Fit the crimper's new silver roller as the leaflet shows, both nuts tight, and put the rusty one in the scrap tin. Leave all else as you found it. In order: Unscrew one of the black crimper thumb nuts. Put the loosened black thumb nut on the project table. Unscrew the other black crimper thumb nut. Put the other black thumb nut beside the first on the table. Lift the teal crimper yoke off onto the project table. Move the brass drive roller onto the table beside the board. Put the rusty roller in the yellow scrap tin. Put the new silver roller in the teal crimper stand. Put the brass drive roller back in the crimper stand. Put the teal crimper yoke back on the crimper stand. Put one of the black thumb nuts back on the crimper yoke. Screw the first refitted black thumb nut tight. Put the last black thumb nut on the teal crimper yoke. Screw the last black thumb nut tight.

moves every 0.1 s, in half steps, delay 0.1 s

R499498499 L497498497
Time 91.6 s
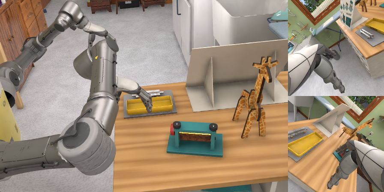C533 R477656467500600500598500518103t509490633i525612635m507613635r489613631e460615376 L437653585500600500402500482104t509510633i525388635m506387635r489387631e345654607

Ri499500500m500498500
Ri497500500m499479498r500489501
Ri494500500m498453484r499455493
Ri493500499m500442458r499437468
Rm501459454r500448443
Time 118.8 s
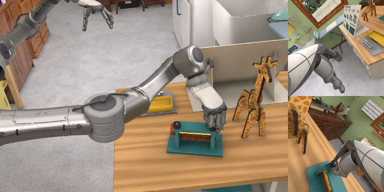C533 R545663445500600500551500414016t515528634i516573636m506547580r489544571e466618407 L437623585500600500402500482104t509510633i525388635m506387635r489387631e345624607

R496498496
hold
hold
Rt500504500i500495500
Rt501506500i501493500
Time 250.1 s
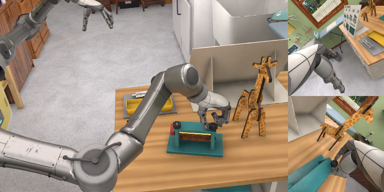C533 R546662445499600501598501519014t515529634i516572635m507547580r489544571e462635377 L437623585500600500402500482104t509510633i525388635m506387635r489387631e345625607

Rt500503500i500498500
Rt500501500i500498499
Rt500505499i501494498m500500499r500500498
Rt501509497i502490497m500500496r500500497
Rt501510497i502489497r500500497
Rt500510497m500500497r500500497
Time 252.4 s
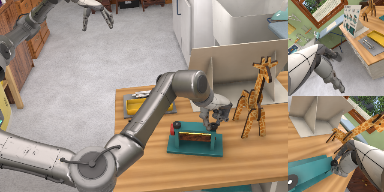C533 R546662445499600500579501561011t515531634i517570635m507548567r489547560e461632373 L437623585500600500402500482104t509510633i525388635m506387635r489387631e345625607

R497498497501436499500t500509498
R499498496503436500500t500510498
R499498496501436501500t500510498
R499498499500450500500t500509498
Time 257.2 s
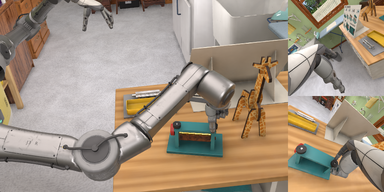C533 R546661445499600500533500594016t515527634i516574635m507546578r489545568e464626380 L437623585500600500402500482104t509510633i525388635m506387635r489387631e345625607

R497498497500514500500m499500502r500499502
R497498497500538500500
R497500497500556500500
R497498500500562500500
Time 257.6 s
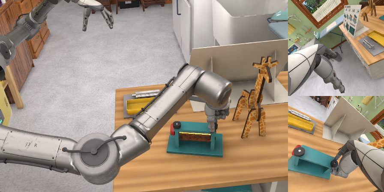C533 R546661445499600500550501587016t515527634i516574635m506546580r489543571e463629375 L437623585500600500402500482104t509510633i525388635m506387635r489387631e345625607

R499498499500564500500
R497498500500564500500
R497500500500564500500
R499500499500562500500
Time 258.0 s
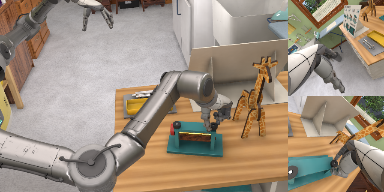C533 R545661445498600501583501555016t515527634i516574635m506546580r489543571e461633373 L437623585500600500402500482104t509510633i525388635m506387635r489387631e345625607

R499500499500562500500
R499500499500564500500
R499498499500564500500
R497498500499564501500
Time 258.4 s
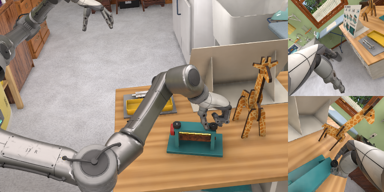C533 R546661445499600502599501512016t515527634i516574635m506546580r489543571e462635378 L437623585500600500402500482104t509510633i525388635m506387635r489387631e345625607

R497498500499564501500
R499498499499562501500
R497500497497562503500
R497498497500478500500
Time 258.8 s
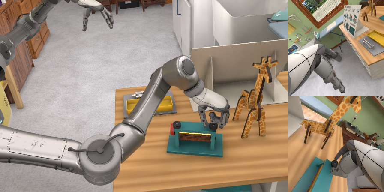C533 R546661445499600503594502467016t515527634i516574635m506546580r489543571e463635390 L437623585500600500402500482104t509510633i525388635m506387635r489387631e345625607

hold
hold
hold
hold
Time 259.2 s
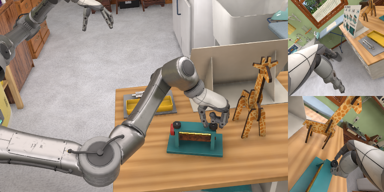C533 R546661444499600503598501481017t515527634i516574635m506546580r489543571e463636385 L437623585500600500402500482104t509510633i525388635m506387635r489387631e345625607

R499498501500496500500t499496500i500504500
R499498496500492500500t499493500i500507500
R497498494500490500500t499491500i500509500
R499498496501492499500t499493500
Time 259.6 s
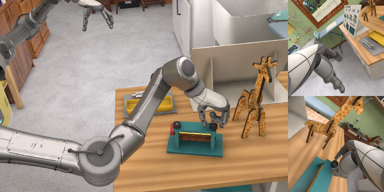C533 R546661445499600503599502485024t514522634i517579635m506547580r489543571e463636384 L437623585500600500402500482104t509510633i525388635m506387635r489387631e345625607

R499498499501492499500
R497498497500492500500
R497498497500492500500
R497498497500492500500
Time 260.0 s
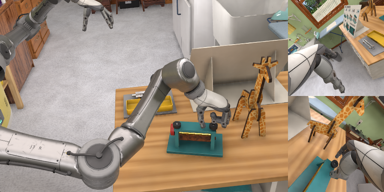C533 R546661445499600502600501491032t513517634i516584635m506547580r489543571e462636382 L437623585500600500402500482104t509510633i525388635m506387635r489387631e345625607

R499498499500492500500e500492494
hold
hold
R497498497
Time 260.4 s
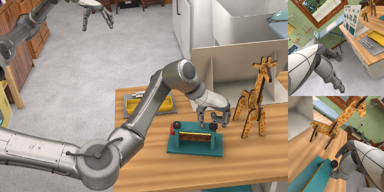C533 R546661445499600502600501495032t513517634i516584635m506547580r489543571e462635381 L437623585500600500402500482104t509510633i525388635m506387635r489387631e345625607

hold
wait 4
R499498499500510500500
R499498499500530500500
R497498500500544500500
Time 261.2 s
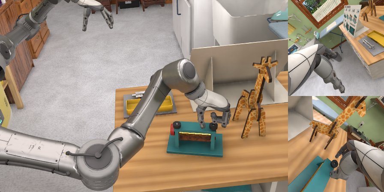C533 R546661445499600503599501489032t513517634i516584635m506547580r489543571e463635383 L437623585500600500402500482104t509510633i525388635m506387635r489387631e345625607

R497498500500548500500
R497498497500550500500
R497498497499550501500
R497498497499550501500
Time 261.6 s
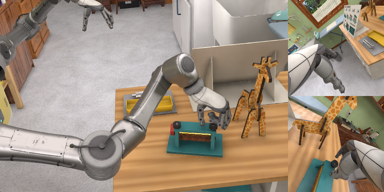C533 R546661445500600504590502456032t513517634i516584635m506547580r489543571e464635393 L437623585500600500402500482104t509510633i525388635m506387635r489387631e345625607

R499498499497548500500
R497498500497548500500
R496498499499538499500
R497498497500520500500
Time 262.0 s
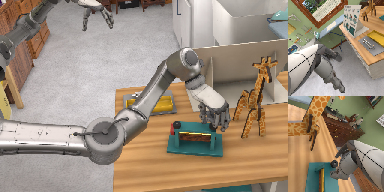C533 R546661445500600503569502428032t513517634i516584635m506547580r489543571e464633404 L437623585500600500402500482104t509510633i525388635m506387635r489387631e345624607

hold
R497498497
hold
R496498499
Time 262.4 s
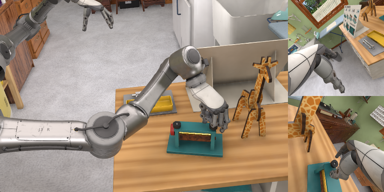C533 R545661445500600503565502424032t513517634i516584635m506547580r489543571e464632405 L437623585500600500402500482104t509510633i525388635m506387635r489387631e345624607

hold
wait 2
Rt501505500i500497500
Rt501506500i500495500
hold
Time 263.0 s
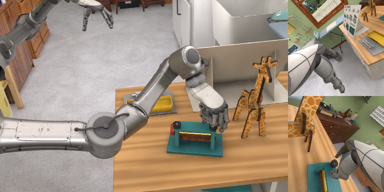C533 R545661445500600503565502424029t513519634i517583635m506547580r489543571e464633405 L437623585500600500402500482104t509510633i525388635m506387635r489387631e345624607

Rt501504500i500495500
Ri500495500
Rt501503500i500495500
Rt500503500i499495500
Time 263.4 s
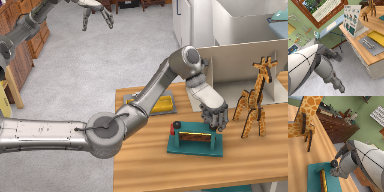C533 R545661445500600503565502424021t514524634i517577636m506546580r489543571e464633405 L437623585500600500402500482104t509510633i525388635m506387635r489387631e345624607

Rt500504500i499495500
Rt501504500i500495500
Rt500504500i500494500
Rt500504500i500494500
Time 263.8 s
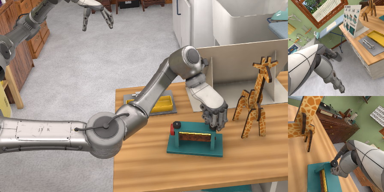C533 R545661445500600503565502424014t515529634i516572636m506546580r489543571e464633405 L437623585500600500402500482104t509510633i525388635m506387635r489387631e345624607

Rt501504500i500499499
Rt500501500i501495499
Rt500505499i501491498m500501499r500500499
Rt501509498i502487497m501500496r500500497
Rt501511497i502486496
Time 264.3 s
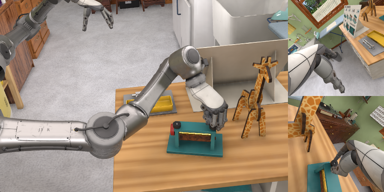C533 R545661445500600503565502424011t515531634i517570636m507547578r489543570e464633405 L437623585500600500402500482104t509510633i525388635m506387635r489387631e345624607

Rt501510497m500500497r500500497
Rt501510497m500500497r500500497
Rt501510497m500500497r500500497
Rt501510497m500500497r500500497
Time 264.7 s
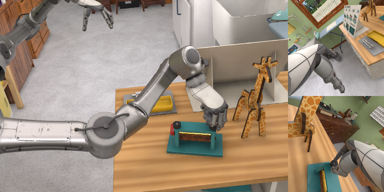C533 R545661445500600503565502424011t515531634i517570636m507547574r489544566e464633405 L437623585500600500402500482104t509510633i525388635m506387635r489387631e345625607

R497498497t501510497m500500497r500501497
Rt501510497m500500497r500501497
Rt501510498m500500497
Rt501510498m500500497r500501498
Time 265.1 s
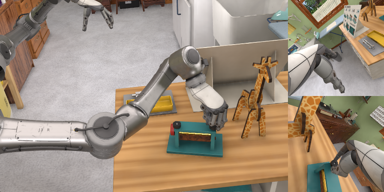C533 R545661445500600503565502424011t515531634i517569636m507547571r489545562e464633405 L437623585500600500402500482104t509510633i525388635m506387635r489387631e345625607

hold
Rt501510497m500501498r500501499
Rt501510497r499501499
R499498499500494500500t501510497m500501499
R499498499500468500500t501510498
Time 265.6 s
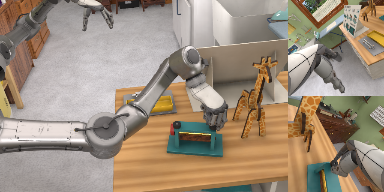C533 R545661445500600503565502424011t515531634i517569636m507548568r489546560e464633405 L437623585500600500402500482104t509510633i525388635m506387635r489387631e345625607

R499498499501442499500
R499498496501428499500
R497498494501424499500t501510497
R497498497501424499500t501511497
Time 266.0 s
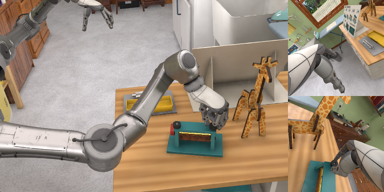C533 R546661444500600502591501458012t515531634i517569636m507548567r488546560e463636390 L437623585500600500402500482104t509510633i525388635m506387635r489387631e345625607

R497498497503424500500t501511497
R499498496503424500500t501510498
R500498497503424500500t501510498
R500498497503424500500t501510498
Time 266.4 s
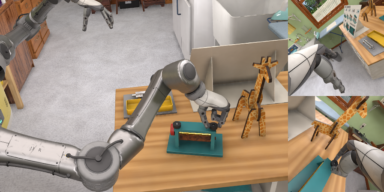C533 R546661445499600501599501512011t515531634i517569636m507548567r488546560e461637378 L437623585500600500402500482104t509510633i525388635m506387635r489387631e345625607

R497498497503424500500t501511497
R499498496503426500500t501511497
R499498496503426500500t501510497
R499498496503428500500t501510498
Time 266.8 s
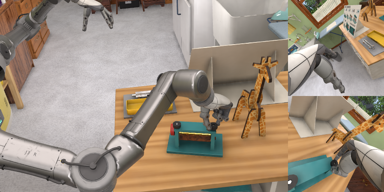C533 R546661445498600501578501563011t515531634i517569636m507548567r488546560e461633374 L437623585500600500402500482104t509510633i525388635m506387635r489387631e345625607

R499498496503430500500t501510498
R500496497501430499500t501510498
R499498499500448500500t501510497
R497498497t501511497
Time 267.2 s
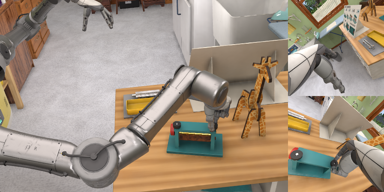C533 R546661445499600501538500593012t515530634i517569636m507548567r488546560e464628381 L437623585500600500402500482104t509510633i525388635m506387635r489387631e345625607

R499498496501496501500t501511497
R499498496t501511498
R497498497500500500500t501511498
Rt501511498
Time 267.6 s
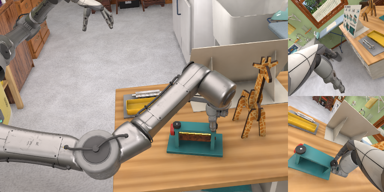C533 R546661445498600501533500594012t515531634i517569636m507548567r488546560e464627381 L437623585500600500402500482104t509510633i525388635m506387635r489387631e345625607

R497496497t501511497
hold
R497496497
hold
R497494497
hold
R497498497
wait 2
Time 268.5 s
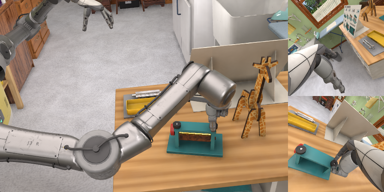C533 R546661445498600501533500594012t515530634i517569636m507548567r488546560e464627381 L437623585500600500402500482104t509510633i525388635m506387635r489387631e345625607

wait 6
Rt501510497
Rt501510497
Rt501511497
Rt501511498
Rt501511498
Rt501511498
Rt501511497
Rt501511497
Rt501511497
Rt501510497
Rt501510497
R497498497t500509498i501489497
Rt500504499i500496499
Rt500500501i500501500
Rt500499500
Ri500501500
Rt500499500
Rt499498500i500502500
Rt499495500i500507500m500499503r500499502
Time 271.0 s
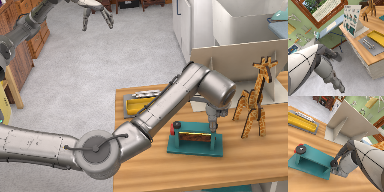C533 R546661445498600501533500594015t515528634i516572636m507548567r488546560e464627381 L437623585500600500402500482104t509510633i525388635m506387635r489387631e345625607

Rt499492500i500509500m500499506r500499506
Rt498490500i500510500m500499506r501497507
Ri500507500m500500507r501498507
Rm499500506r500499505
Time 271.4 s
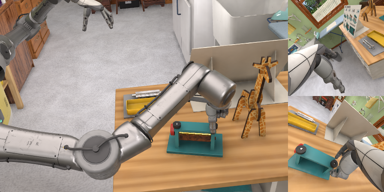C533 R546661445498600501533500594030t513518634i516583636m507547575r489543568e464627381 L437623585500600500402500482104t509510633i525388635m506387635r489387631e345625607

Rm499500505
Rm500500503r500500502
hold
hold
hold
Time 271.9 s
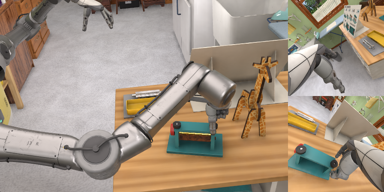C533 R546661445498600501533500594032t513517634i516584636m507547580r489543571e464627381 L437623585500600500402500482104t509510633i525388635m506387635r489387631e345625607

R497498497500510500500
R497498497500534500500
R497498497500554500500
R497498497500562500500
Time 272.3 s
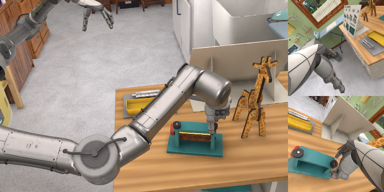C533 R546661445498600500553501585032t513517634i516584636m507547580r489543571e463630377 L437623585500600500402500482104t509510633i525388635m506387635r489387631e345625607

R496498499500562500500
R497500500500562500500
R497500500500564500500
R497500500500564500500
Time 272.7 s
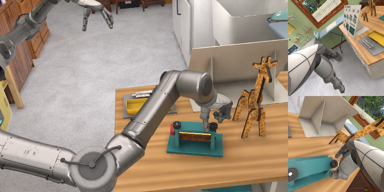C533 R546661445498600501585501552032t513517634i516584636m507547580r489543571e461635374 L437623585500600500402500482104t509510633i525388635m506387635r489387631e345625607

R497500497500564500500
R497498497500554500500
R499498499500528500500
R499498499
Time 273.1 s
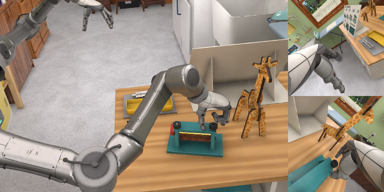C533 R546661445499600503598501519032t513517634i516584636m507547580r489543571e461637377 L437623585500600500402500482104t509510633i525388635m506387635r489387631e345625607

hold
hold
hold
R499498499500502500500
hold
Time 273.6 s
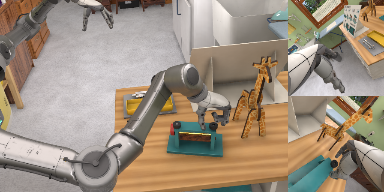C533 R546661445499600502598501519032t513517634i516584636m507547580r489543571e461637378 L437623585500600500402500482104t509510633i525388635m506387635r489387631e345625607

R497498497500500500500
hold
hold
Rt501503500i500496500
Rt501505500i500494500
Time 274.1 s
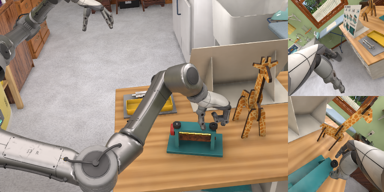C533 R545661445499600502598501519031t513517634i516584636m507547580r489543571e461637378 L437623585500600500402500482104t509510633i525388635m506387635r489387631e345625607

Rt501505500i500494500
Rt501504500i500494500
Rt501504500i500493500
Rt501504500i500493500
